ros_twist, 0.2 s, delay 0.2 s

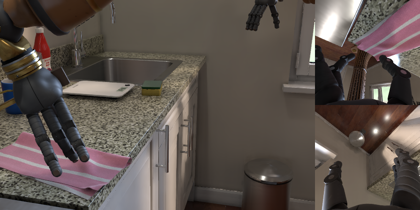R 699 -237 1114, 0 0 -100, 0 100 0, 126, tips 0 -75 145, 23 74 147, 0 74 147, -23 74 147. L 162 786 998, -12 -38 -92, 97 -24 -3, 60, tips 0 39 146, 23 -103 129, 0 -39 147, -23 -103 129. Camera -432 949 1263, 82 -48 -30, -50 -86 0

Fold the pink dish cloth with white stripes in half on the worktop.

right_twist: {linear: {x: -0.002, y: 0.000, z: 0.001}, angular: {x: 0.00, y: 0.00, z: 0.00}}
right_gripper: {position: 0.126}
right_thumb: {thumb_x: 0.000, thumb_y: 0.000, thumb_z: 0.000}
right_index: {index_x: 0.000, index_y: 0.000, index_z: 0.000}
right_middle: {middle_x: 0.000, middle_y: 0.000, middle_z: 0.000}
right_ring: {ring_x: 0.000, ring_y: 0.000, ring_z: 0.000}
left_twist: {linear: {x: 0.008, y: 0.014, z: -0.016}, angular: {x: 0.12, y: 0.06, z: 0.48}}
left_gripper: {position: 0.116}
left_thumb: {thumb_x: 0.000, thumb_y: -0.002, thumb_z: 0.002}
left_index: {index_x: 0.000, index_y: 0.000, index_z: 0.000}
left_middle: {middle_x: 0.000, middle_y: 0.000, middle_z: 0.000}
left_ring: {ring_x: 0.000, ring_y: 0.000, ring_z: 0.000}
